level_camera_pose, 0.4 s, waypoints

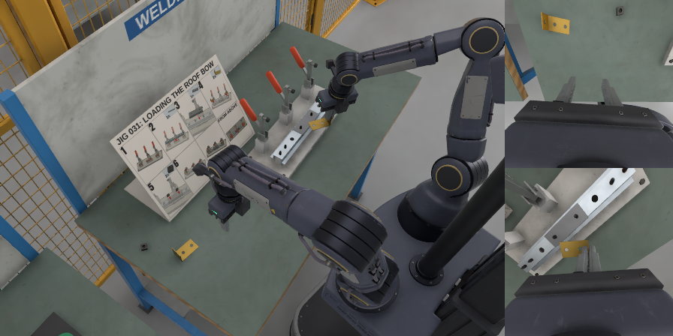R 242 968 893, -6 99 16, 94 1 35, 1. L -47 923 505, 0 100 0, 63 0 78, 50. Base. Camera 1085, 0 81 58, 100 0 0
R560742473494599516594501535001 L488731376500600500563500578050 B500500500

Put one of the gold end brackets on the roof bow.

R567740503487598512566500575000
